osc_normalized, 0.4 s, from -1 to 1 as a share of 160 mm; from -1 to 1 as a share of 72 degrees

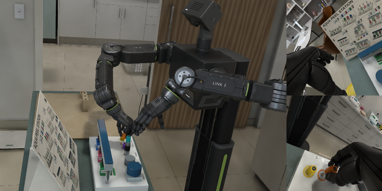R 399 34 84, 0 0 -100, -84 54 0, 12, tips 13 27 105, 19 51 105, 5 51 105, -9 36 47, -18 35 43. L 453 344 289, 0 0 -100, -100 0 0, 81, tips 13 10 103, 18 -89 104, 3 -90 105, -11 -90 102, -24 -88 86. Base. Camera 941 1240 836, -42 -82 -39, -91 41 11

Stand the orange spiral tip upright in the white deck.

[0.001, 0.001, -0.051, 0.000, 0.000, 0.000, 1.00, 0.000, 0.000, 0.000, 0.000, 0.000, 0.000, 0.000, 0.000, 0.000, 0.000, 0.000, 0.000, 0.000, 0.000, 0.000, 0.000, 0.000, 0.000, 0.000, 0.000, 0.000, -1.00, 0.000, 0.000, 0.000, 0.000, 0.000, 0.000, 0.000, 0.000, 0.000, 0.000, 0.000, 0.000, 0.000, 0.000, 0.000, 0.000, 0.000, 0.000]
